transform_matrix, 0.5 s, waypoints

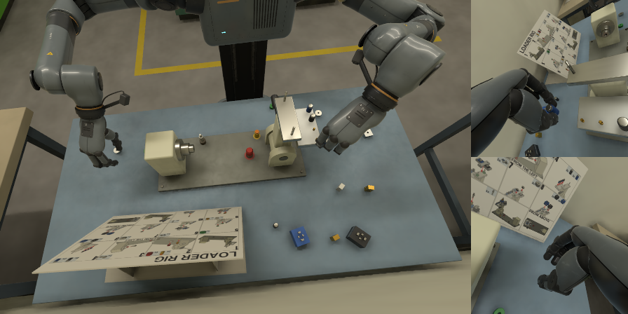R 444 -441 144, 0 0 -100, 94 -34 0, 29, tips 17 24 124, 26 69 125, 6 70 125, -13 40 66. L 529 144 239, 2 -6 -100, -58 81 -6, 1, tips 16 -34 123, 24 -58 125, 6 -44 64, -13 -42 57. Base. Camera 761 -76 752, -40 -1 -92, 10 99 -5
right matrix: 0.337 0.942 0.000 0.444 0.942 -0.337 0.002 -0.441 0.002 0.000 -1.000 0.144; gripper: 0.029; thumb: 0.017 0.024 0.124; index: 0.026 0.069 0.125; middle: 0.006 0.070 0.125; ring: -0.013 0.040 0.066
left matrix: -0.815 -0.579 0.021 0.529 -0.579 0.813 -0.056 0.144 0.015 -0.058 -0.998 0.239; gripper: 0.001; thumb: 0.016 -0.034 0.123; index: 0.024 -0.058 0.125; middle: 0.006 -0.044 0.064; ring: -0.013 -0.042 0.057
base: 0.000 0.000 0.000

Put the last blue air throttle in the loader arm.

right matrix: 0.337 0.942 0.001 0.444 0.942 -0.337 0.002 -0.441 0.002 0.000 -1.000 0.144; ring: -0.013 0.041 0.066
left matrix: -0.810 -0.586 0.021 0.468 -0.586 0.808 -0.056 0.145 0.015 -0.057 -0.998 0.227; gripper: 0.000; thumb: 0.020 -0.048 0.119; index: 0.024 -0.043 0.119; ring: -0.013 -0.041 0.058
